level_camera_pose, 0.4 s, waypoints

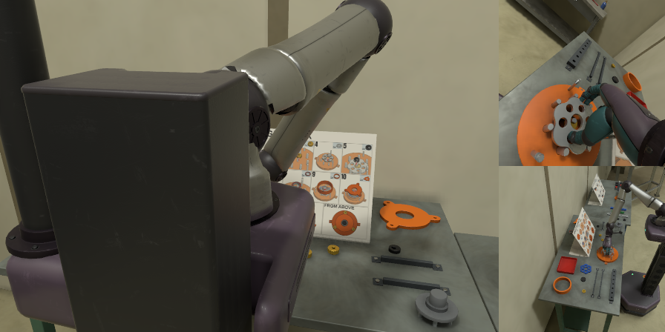R -70 526 833, -1 100 -1, -97 0 24, 64, tips 15 6 124, 23 85 125, 6 85 125, -10 42 56, -22 41 52. Base. Camera 586, -1 36 93, 100 1 0
R482631458499600499403500524064t500500500i500500500m500500500r500500500l500500500 B500500500

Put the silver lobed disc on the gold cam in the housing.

R482634458500600499403500525049t502533495i499484498m499485497l501499501
